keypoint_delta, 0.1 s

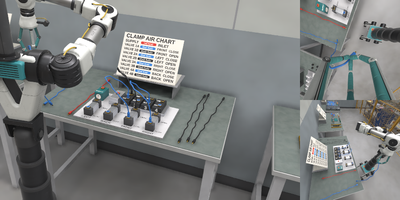R -559 537 1395, -10 98 15, -47 9 -88, 0, tips 0 -6 201, 4 2 198, -6 6 201. Base. Camera 1803, 2 48 87, 100 -5 0

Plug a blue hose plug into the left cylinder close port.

R505448488492493526487500497t500517493i486491494m521485491 B500500500
